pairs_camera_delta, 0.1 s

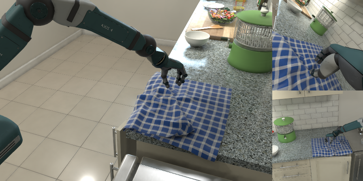R 149 -29 1014, 10 80 59, 91 -31 27, 32, tips 15 23 124, 21 70 126, 4 70 125. Camera 1523, 1 -84 -55

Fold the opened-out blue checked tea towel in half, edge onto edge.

position x=+7 y=-4 z=+10 rotation rx=-0.3 ry=-0.6 rz=-0.9 grip=+1 thumb thumb_x=+0 thumb_y=+0 thumb_z=+0 index index_x=+0 index_y=+0 index_z=+0 middle middle_x=+0 middle_y=+0 middle_z=+0
